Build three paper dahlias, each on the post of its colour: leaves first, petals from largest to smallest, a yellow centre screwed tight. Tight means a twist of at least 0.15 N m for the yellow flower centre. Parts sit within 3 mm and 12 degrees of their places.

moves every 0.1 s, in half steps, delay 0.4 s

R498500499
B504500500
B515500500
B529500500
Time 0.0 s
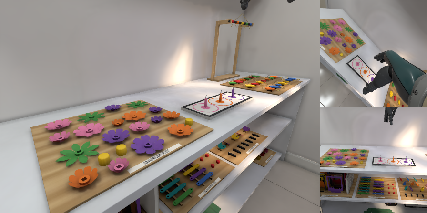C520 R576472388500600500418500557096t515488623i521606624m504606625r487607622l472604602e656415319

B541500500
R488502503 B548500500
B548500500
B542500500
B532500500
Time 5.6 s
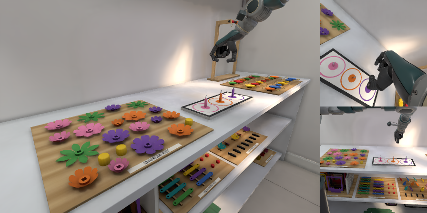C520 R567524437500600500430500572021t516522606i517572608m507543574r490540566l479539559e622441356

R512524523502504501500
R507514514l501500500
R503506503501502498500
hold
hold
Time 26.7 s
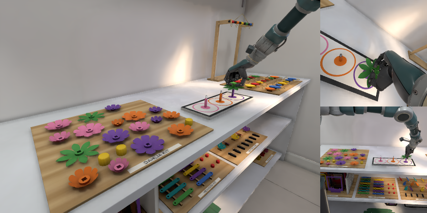C520 R587551445494600492439502579008t517531607i518561608m506545563r490543556l478542551e612451367

R500504496e497514503
R500504496e497512503
R498506495e497512503
R498506495e497514503
R498506495e497514503
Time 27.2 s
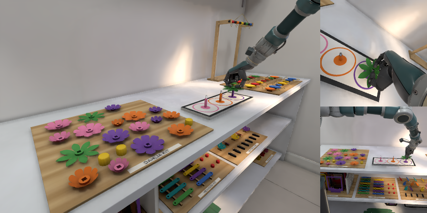C520 R587553445494600492439502579008t517531607i518561608m506545563r490543556l478542551e612453367

R500506496e497514503
R498506495e496512505
R497506497e496514505
R497506497e497514503
R497506497e497514503
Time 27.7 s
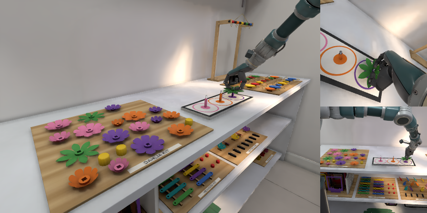C520 R587556445494600492439502579008t517531607i518562608m506545563r490543556l478542551e612456367

R498506495
R498508495e497514503
R498506495
R498506495e497514503
R498504495e497512503
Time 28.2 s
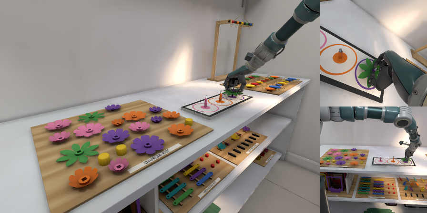C520 R587558446494600492439502579008t517531607i518562608m506545563r490543556l478542551e612458367

R498504495e498514505
R498504495
R497504497t501504498
R497502497e497510503
R498502495
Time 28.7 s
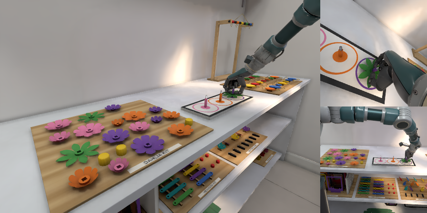C520 R587560445494600492439502579008t517531607i518562608m506545563r490543556l478542551e612461367

R498502495
hold
R498498495
R498498495
hold
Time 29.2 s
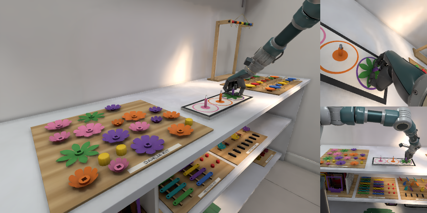C520 R587562445494600492439502579008t517531607i518561608m506545563r490543556l478542551e611463367

hold
Re499506502
hold
hold
hold
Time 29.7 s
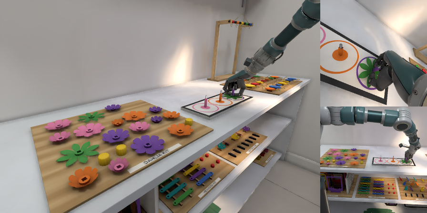C520 R587563445494600492439502579008t517531607i518561608m506545563r490543556l478542551e611463368

Rt500502499i500497499
Rt501500500i500499500
Rt500499500i500501500
Rt500498500i500502500
Rt500497501i500503500
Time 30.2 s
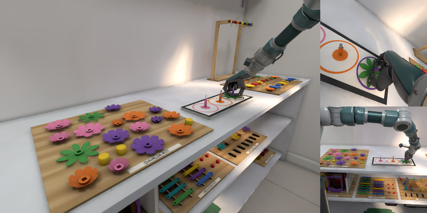C520 R587563445494600492439502579008t518531607i518561608m506545563r490543556l478542551e612463367

Rt499494500i499507500m500499504r500499502l500499501
Rt499494500i499507499m500500506r500498506l501498505
Rm500500506r500499504l500499503
Rt500499499m500500506r500497504l501499505
Rm500499505r500498504l501499504
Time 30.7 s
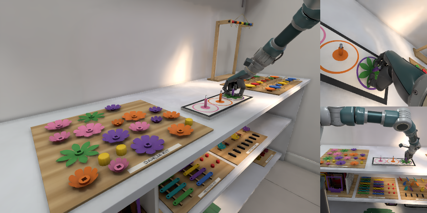C520 R587563445494600492439502579013t518527607i518565608m506545564r490543556l478542551e612463367

Rm500499504l501499504
Rl500500502
Rr500500502l500500501
Rl500500501
Rr500501501
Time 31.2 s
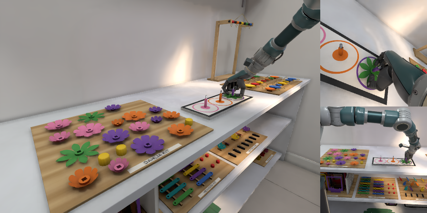C520 R587563445494600492439502579019t517524606i517570607m506544573r490539564l479539558e612463367

R500492496r500501501e497500503
R500480496e497486503
R500462496e497472501
R497448497e499460502
R498448495e499460502
R498454495e497464501
R497454497e496462505
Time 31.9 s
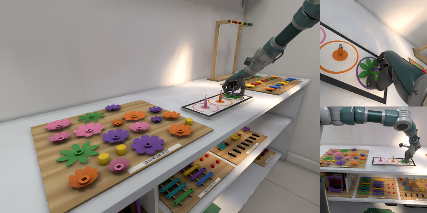C520 R587561445494600492439502579018t517524606i517570607m506544574r490540566l479539560e612462367

R497460497e493464506
R498474495e490474508
hold
hold
hold
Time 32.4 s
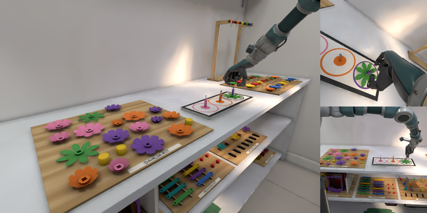C520 R587549445494600492439502579018t517524606i517570607m506544574r490540566l479539560e612450367

hold
hold
R495494496
R492494494
R487492494
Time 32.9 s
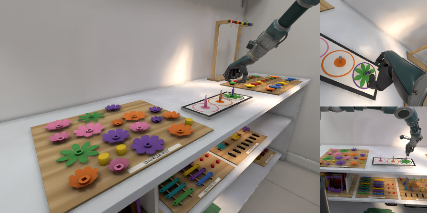C520 R587547445494600492439502579018t517524606i517570607m506544574r490540566l479539560e612447367

R483490494e503506497
R475488493502502501500
R470486493
R462484492500502500500
R456484491501502498500
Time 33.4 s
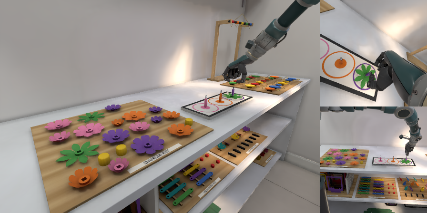C520 R584546445494600492439502579018t517524606i517570607m506544574r490540566l479539560e612446367

R450484489501504498500
R447482487
R441482484500504500500
R436482482501506498500
R433486479501506498500
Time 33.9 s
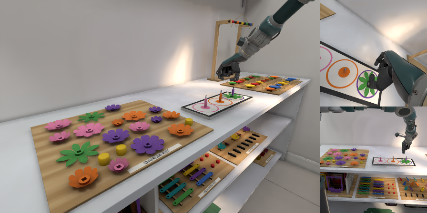C520 R574543444494600493441502581018t517524606i517570607m506544574r490540566l479539560e612443367

R433490474
R435494473500504500500
R440496473500506500500
R442498472
R434498466501504498500
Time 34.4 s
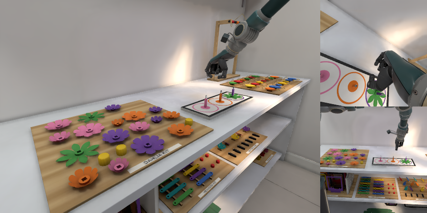C520 R560540441495600494444502583018t517524606i517570607m506544574r490540566l479539560e609437370

R423500461503506499500
R418500459503508499500
R419502457503506499500
R420502453501506498500
R422502449501506498500
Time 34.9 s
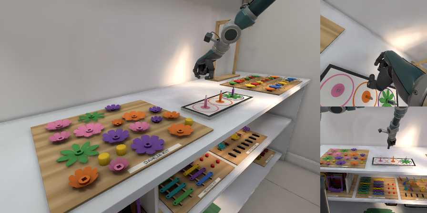C520 R543539434496600494447502585018t517524606i517570607m506544574r490540566l479539560e605436373

R424500446501506498500
R428500441502506501500
R436502438502506501500
R444502435501506498500e463520518
R450502431501506498500
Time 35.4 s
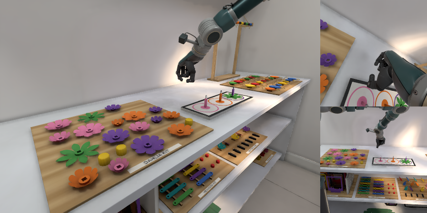C520 R521540422497600496452502588018t517524606i517570607m506544574r490540566l479539560e599442378

R453504428501506498500
R458508424501506498500
R460508423501506498500
R463510422501506498500e454530514
R465510421
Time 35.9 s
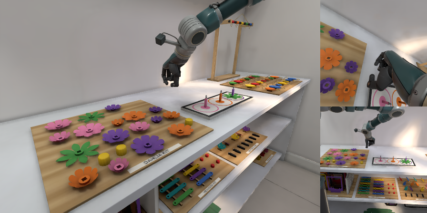C520 R505540406497600497458501591018t517524606i517570607m506544574r490540566l479539560e590448383

R469510418503504499500
R475514414501506498500
R477514415501506498500
R481514417501506498500e442542498
R483514420501506498500
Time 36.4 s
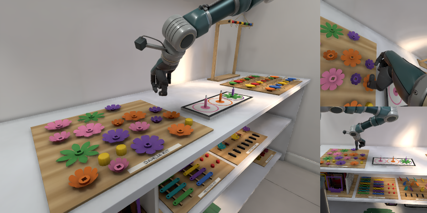C520 R494543384498600499463501593018t517524606i517570607m506544574r490540566l479539560e575459387

R488514424
R493514429501504498500
R496512435
R497510439500504500500e460534486
R499508445500504500500e457524489
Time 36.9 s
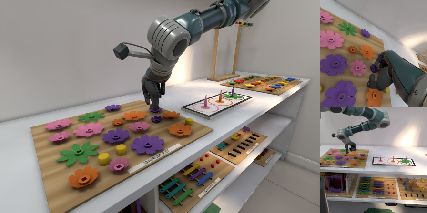C520 R489547363499600499467500595018t517524606i517570607m506544574r490540566l479539560e560472386

R498508451
R499508458501502498500
R502508466
R502504470
R503502479
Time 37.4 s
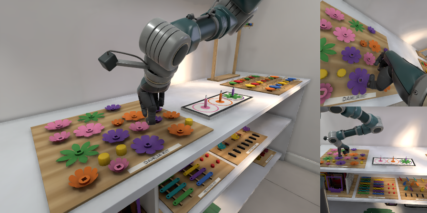C520 R488550348500600500471500596018t517524606i517570607m506544574r490540566l479539560e549481382

R500502485500502500500e491502496
R501502492
R500500496
hold
hold
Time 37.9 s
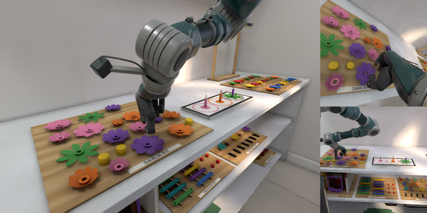C520 R488552341500600500472500596018t517524606i517570607m506544574r490540566l479539560e545485379

hold
hold
R501500498
R502502501
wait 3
Rt500499501i500501502m500500501
Rt501494509i500508511m499501512
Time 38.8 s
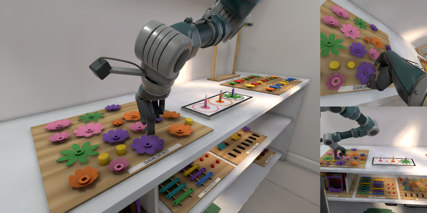C520 R488552341500600500472500596018t517524606i517570607m506544574r490540566l479539560e545485379

Rt502482517i502521517m498510532
Rt500472516i502530514m499538547
Rt499471508i505525505m501559538
Rt497482501i506513500m502545519
Ri505504499m502526502
Rt498497499m500511499
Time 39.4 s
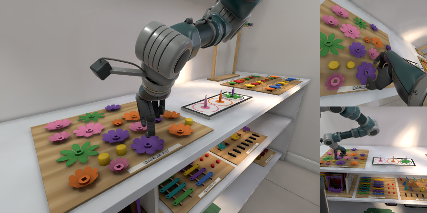C520 R488552341500600500472500596039t519512620i517586623m505547597r490540566l479539560e545485379

hold
Rm500504500
hold
hold
R501502498
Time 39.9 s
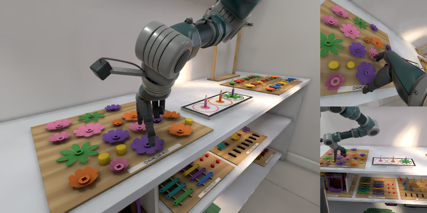C520 R488552341500600500472500596096t515488623i524606624m506605625r490540566l479539560e545485379

R501506498
R501508498
R500510496
R500510496
R502510496
R501510498
R501510498
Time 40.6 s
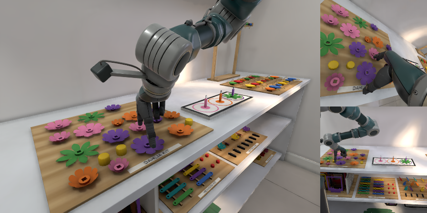C520 R488553341500600500472500596096t515488623i524606624m506606625r490540566l479539560e545485379

R499510497
R500512496502498501500
R502512496
R501512498
R501510498
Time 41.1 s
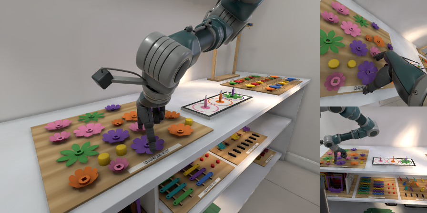C520 R488556341500600500472500596096t515488623i524606624m506606625r490540566l479539560e545486378

R501508498
R501506498
R499504497
R499502497
hold
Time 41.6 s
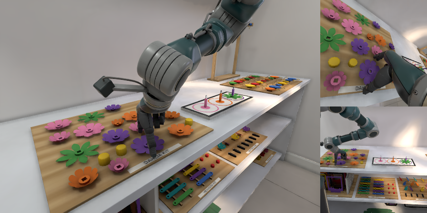C520 R488560341500600501471500596096t515488623i524606624m506606625r490540566l479539560e546488377

hold
R501500498t500507501i500497501m500497500
R501502498t500509501i500495501m500495500
Rt500508501m500495500
Rt500506500i500494500m500495500
Rt500506500i500495500m500495500
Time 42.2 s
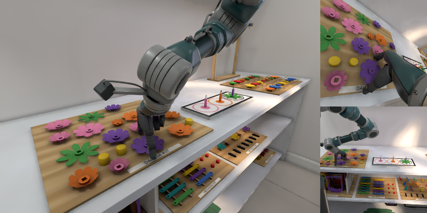C520 R488560341500600501471499596096t515488623i524606624m506606625r490540566l479539560e546488377

Ri500495500m500495500
Rt500503500i500498500m500499500
Rt500507501i499496501m500497500r500500499l500500499
Rt500509501i499495501r500500497l500500497
Rt500511501i499494501m500495500l501500497
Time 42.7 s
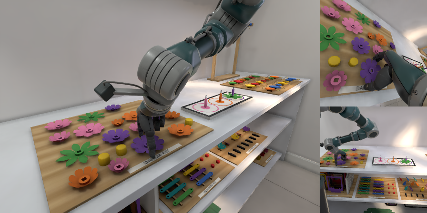C520 R488561341500600501471499596086t515498624i524598625m506599625r490540566l479539560e546488377

Rr500500497
Rt500509501r500500497l501501498
Rt500505500i500496500m500496500l500500498
Rt500499499i501500499m500498500r500500504l500500503
Rt500501499i501497499m500495500
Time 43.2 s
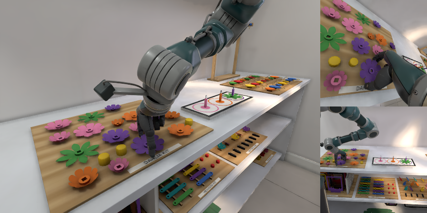C520 R488561341500600501471499596077t515504625i523595625m506597625r490540563l479539557e546488377

Rt500492500i500501500m500500501r500501504
Rt500487500i500507500m500506500r500500501
Rt500484500i500511501m500513500
Rt500485498i500513499m500514500
Rm500509500
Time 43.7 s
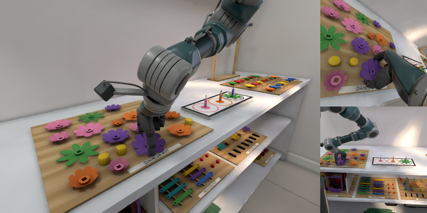C520 R488561341500600501471499596067t515509624i524590625m506591625r490540565l479539559e546488377

hold
hold
hold
hold
hold
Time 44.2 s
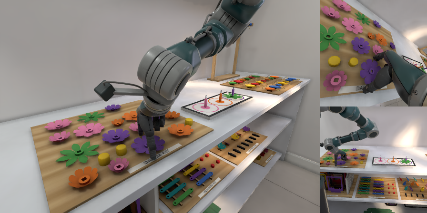C520 R488561341500600501471499596096t515488623i524606624m506606625r490540566l479539559e546488377

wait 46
R501496498499502502500
R501492498498502505500
R502488496499504508500e507490508
R503484497497506512500
R503480499496506514500
R504482500497506512500
R502486501498504510500
R500492500498504505500
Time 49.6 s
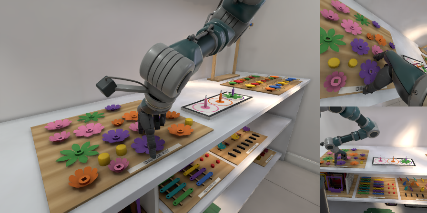C520 R488559341497600500473500596096t515488623i524606624m506606625r490540566l479539559e547487378

R501496498
hold
hold
hold
Ri499500500m500493500
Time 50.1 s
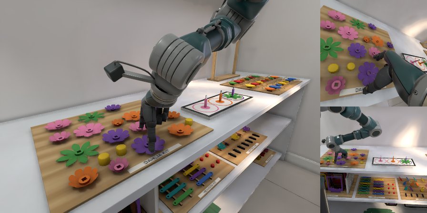C520 R488555342487599497478500598096t515488623i524606624m506606625r490540566l479539559e551485379

Ri496500500m499470495
Ri493500499m499446475
Ri493500499m500448459
Rm500469456
Rm500490473
Rm501498489
Rm501500496
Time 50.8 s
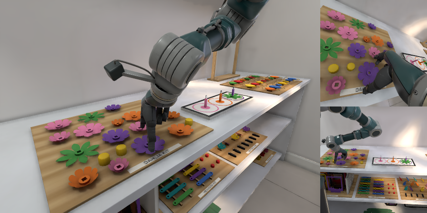C520 R489555342487599497478500598081t515488623i518604625m506562612r490540566l479539559e551485379

Rt500509502i500498501
Rt500514501i500492500m500500499
Rt500515500i500489500
Rt500513494i500490496
Rt500512487i500490489
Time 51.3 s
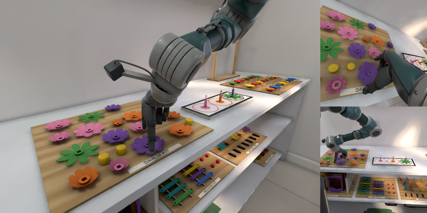C520 R488555342487599497478500598070t515488623i515601625m506544575r490540566l479539559e551485379

Rt500511484i500488483
Rt501509488i501490486
Rt501511493i501490492
Rt500504500i499501501
Rt500504499i500497499m500500498r500500499l500500499
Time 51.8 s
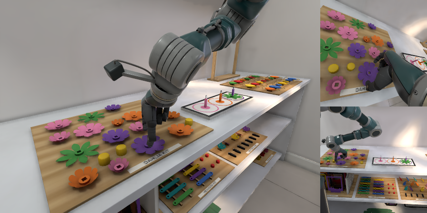C520 R488555342487599497478500598038t516511616i516584619m506544574r490540566l479539559e551485379

Rt500502500i500496500m500499500r500500501l500499500
Ri501494498m500500501
Rm500500501r500500501l500500501
Rt500501500
Rt500499500
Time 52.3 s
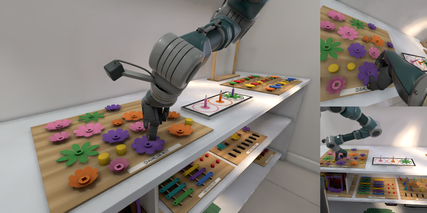C520 R488555342487599497478500598023t516521607i516575608m506544573r490540565l479539559e551485379

Rt500501499i500497499m500500498r500500498l500500499
Ri500499500m500500499r500500499l500500499
Rt500502499i500498500
Rt501501500i500501501m500500501r500500501l500500501
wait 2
R501500498
R501504498
R501508498502500501500
R500510496
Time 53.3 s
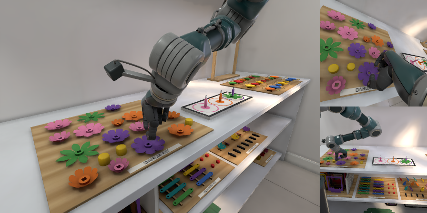C520 R488555342487599497478500598017t517525606i517569608m506543574r490540566l479539560e551485379

R500510496
R501510498
R500510500500498500500
R501510498
R501510498
R499510497
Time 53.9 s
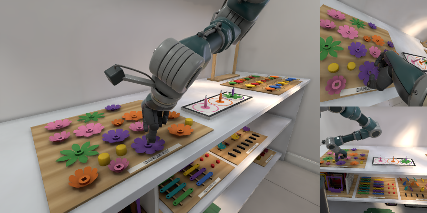C520 R488558341487599497478500598017t517525606i517569608m506543574r490540566l479539560e551487378

R498508499
R501508498
R502510496
R502510496
R501510498
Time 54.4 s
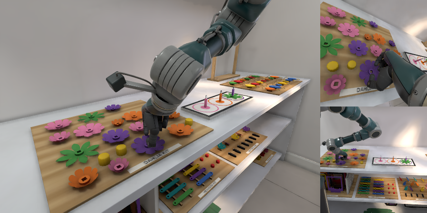C520 R488561342487599497477500597017t517525606i517569608m506543574r490540566l479539560e551487378

R501510498
R499508497
R499504497e495498502
R499502497
R501502498
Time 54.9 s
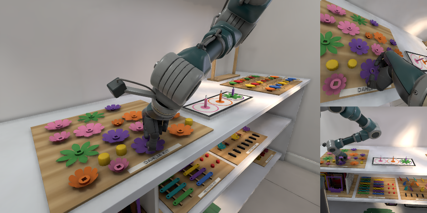C520 R488563342487599497477500597017t517525606i517569608m506543574r490540566l479539560e551488377

R502502496
R501502498
R501504498
R501498498t499499501
hold
